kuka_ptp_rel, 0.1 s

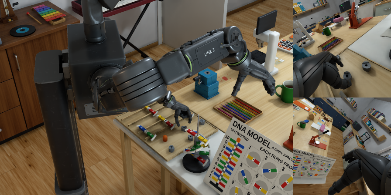R joints -7 126 25 120 102 -56 48, 461 -274 607, 0 0 -100, 100 0 0, 81, tips 13 -10 103, 18 89 104, 3 89 105, -11 90 102, -24 88 86. L joints -6 41 -28 86 22 -23 49, 421 285 53, 7 -32 -95, -98 -20 0, 28, tips 13 -11 105, 13 -67 106, 5 -37 62, -8 -34 56, -18 -33 50. Torso joints 900. Base. Camera 28 -1148 1266, 12 80 -58, 98 -18 -4

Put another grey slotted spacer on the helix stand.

L: PTP_REL {A1 0.68, A2 -0.63, A3 -0.66, A4 -1.90, A5 0.23, A6 1.15, A7 -0.51}
L: GRIP(20.4)
L: SET_index({index_x 0.4, index_y 1.0, index_z 0.0})
